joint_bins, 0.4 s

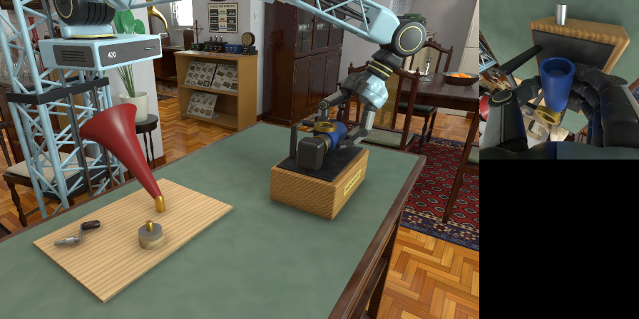R joints 18 79 48 51 128 -96 -145, 852 -39 147, -45 -16 -88, 88 -27 -40, 47, tips 0 -41 176, 30 28 178, 0 30 178, -30 30 178. Torso joints 680. Base. Camera 863 -894 446, -28 87 -41, 95 31 -1

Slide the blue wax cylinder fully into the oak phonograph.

133 127 128 132 127 130 127 54 128 128 128 128 128 128 128 128 128 128 128 128 128 128 128 128
